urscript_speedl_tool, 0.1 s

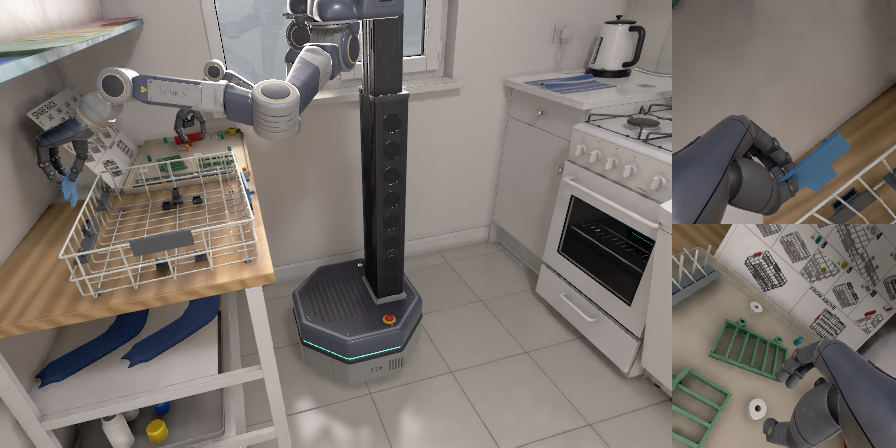R -526 426 1408, 0 100 0, -97 0 -25, 43, tips 15 18 124, 23 75 126, 6 76 125, -10 40 66, -21 39 59. L -588 311 805, -26 96 -7, 95 27 17, 1, tips 15 -36 124, 21 -53 126, 4 -52 124, -13 -49 121, -28 -49 110. Base. Camera 1328, -3 50 87, 100 6 0

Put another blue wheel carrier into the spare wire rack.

speedl(in_tool([0.000, 0.000, 0.000, 0.00, 0.00, 0.00]), a=5) # right
rq_move(143) # right
set_thumb([0.000, 0.000, 0.000]) # right
set_index([0.000, 0.000, 0.000]) # right
set_middle([0.000, 0.000, 0.000]) # right
set_ring([0.000, 0.000, 0.000]) # right
set_little([0.000, 0.000, 0.000]) # right
speedl(in_tool([-0.005, -0.017, 0.047, -0.41, 0.04, 0.00]), a=5) # left
rq_move(255) # left
set_thumb([0.000, 0.000, 0.000]) # left
set_index([0.000, 0.000, 0.000]) # left
set_middle([0.000, 0.000, 0.000]) # left
set_ring([0.000, 0.000, 0.000]) # left
set_little([0.000, 0.000, 0.000]) # left
set_base([0.000, 0.000, 0.00])
